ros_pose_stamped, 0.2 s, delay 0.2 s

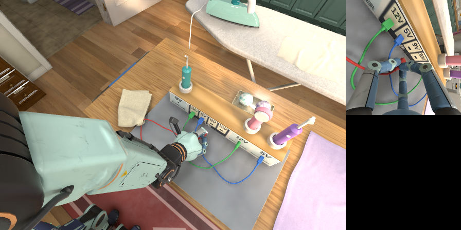R 592 -235 73, 77 -20 -61, 8 -92 40, 6, tips 0 -15 145, -1 -1 137, -15 7 146. Base. Camera 364 -270 661, 37 25 -89, 51 -86 -3
pose: {position: {x: 0.5923, y: -0.2353, z: 0.0729}, orientation: {x: 0.889, y: 0.119, z: 0.408, w: 0.167}}
gripper: {position: 0.0063}
thumb: {thumb_x: 0.0000, thumb_y: -0.0151, thumb_z: 0.1454}
index: {index_x: -0.0013, index_y: -0.0007, index_z: 0.1368}
middle: {middle_x: -0.0153, middle_y: 0.0071, middle_z: 0.1458}
base: {forward: 0.0000, left: 0.0000, turn_left: 0.000}

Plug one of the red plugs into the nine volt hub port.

pose: {position: {x: 0.6055, y: -0.2400, z: 0.0678}, orientation: {x: 0.882, y: 0.169, z: 0.416, w: 0.145}}
gripper: {position: 0.0000}
thumb: {thumb_x: 0.0010, thumb_y: -0.0006, thumb_z: 0.1377}
index: {index_x: -0.0016, index_y: -0.0009, index_z: 0.1366}
middle: {middle_x: -0.0009, middle_y: -0.0086, middle_z: 0.1348}
